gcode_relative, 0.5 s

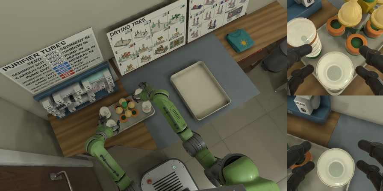R 689 -70 142, 62 26 -75, 38 -92 0, 70, tips 18 -44 147, 18 43 147, -18 43 146, -18 -43 146. L 589 164 143, 48 -47 -74, -70 -71 0, 71, tips 18 44 147, 18 -43 147, -18 -43 146, -18 43 146. Base. Camera 262 109 1397, 29 -15 -95, -47 -88 -1

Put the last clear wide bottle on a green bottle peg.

T1 G91 G1 X-14.9 Y-51.0 Z63.9 A0.1 B-0.2 C-4.8 S70.9
T2 G91 G1 X-1.7 Y37.4 Z63.6 A-0.1 B-0.1 C3.9 S71.1
